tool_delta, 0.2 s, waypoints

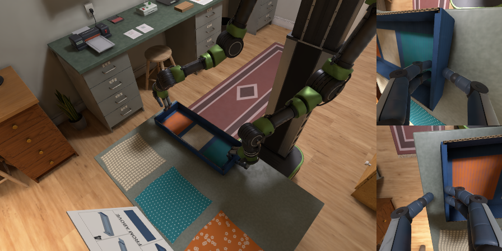R -195 883 884, 0 100 -1, 72 -1 -69, 21, tips 0 -20 146, 12 19 147, -12 19 147. L 156 919 549, -35 88 33, 64 48 -60, 17, tips 0 14 141, 12 -21 146, -12 -21 147. Base. Camera 950, -5 77 64, 100 7 0

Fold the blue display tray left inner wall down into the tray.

R501501513501500500508t500500500i500507503m500509503 L499496508479500500497t500498500i500502499m500503499 B500500500
